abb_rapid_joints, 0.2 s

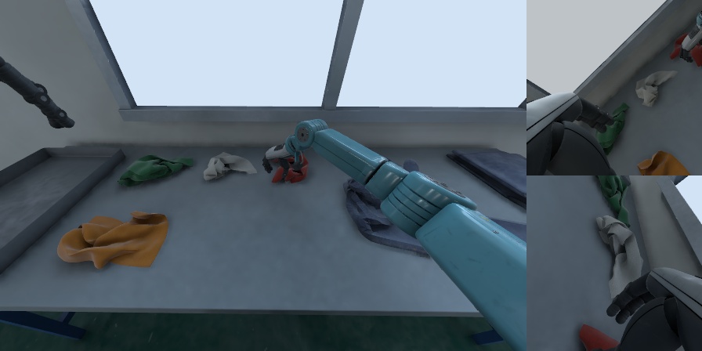R joints 88 11 -67 50 73 -58 -27, 707 -50 55, 15 -9 -99, 53 85 0, 43, tips 16 19 124, 21 76 125, 4 78 125. L joints 121 65 -48 124 98 -115 57, 389 296 364, 0 0 -100, -100 0 0, 96, tips 15 12 123, 21 -106 124, 4 -106 125. Torso joints 203. Base. Head 0 40. Camera 199 0 466, 77 0 -64, 0 -100 0
T_ROB_R: MoveAbsJ [88.2,10.7,-67.4,50.4,73.3,-57.7,-27.5], vmax, fine, tool0;
T_ROB_R: g_MoveTo 43.4;
T_ROB_R: Set_thumb [15.6,18.7,124.3];
T_ROB_R: Set_index [20.8,76.4,125.1];
T_ROB_R: Set_middle [4.4,77.7,125.1];
T_ROB_L: MoveAbsJ [121.5,65.2,-47.6,123.5,98.1,-115.5,57.4], vmax, fine, tool0;
T_ROB_L: g_MoveTo 96.0;
T_ROB_L: Set_thumb [15.1,12.0,123.1];
T_ROB_L: Set_index [21.2,-105.7,124.2];
T_ROB_L: Set_middle [4.1,-106.2,125.3];
Set_torso [203.2];
Set_base [0.0,0.0,0.0];
Set_head [0.0,40.0];

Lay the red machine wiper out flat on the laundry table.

T_ROB_R: MoveAbsJ [86.9,9.5,-67.3,47.7,73.0,-55.8,-29.3], vmax, fine, tool0;
T_ROB_R: g_MoveTo 46.3;
T_ROB_R: Set_thumb [15.5,16.1,124.0];
T_ROB_R: Set_index [20.8,77.7,125.0];
T_ROB_R: Set_middle [4.3,77.9,125.3];
T_ROB_L: MoveAbsJ [121.4,65.3,-47.6,123.5,98.1,-115.4,57.3], vmax, fine, tool0;
